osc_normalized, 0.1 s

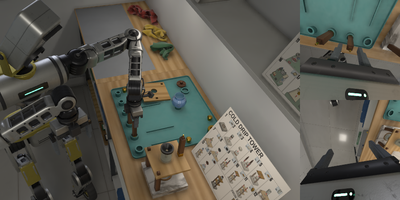R 403 4 361, 0 0 -100, 0 100 0, 110. L 282 358 126, 0 0 -100, 93 -36 0, 46. Base. Camera 1059 -234 1205, -54 48 -69, 63 77 4

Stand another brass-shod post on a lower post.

[0.000, 0.000, 0.000, 0.000, 0.000, 0.000, -1.00, 0.000, 0.001, -0.050, 0.000, 0.000, 0.000, 0.16, 0.000, 0.000, 0.000]
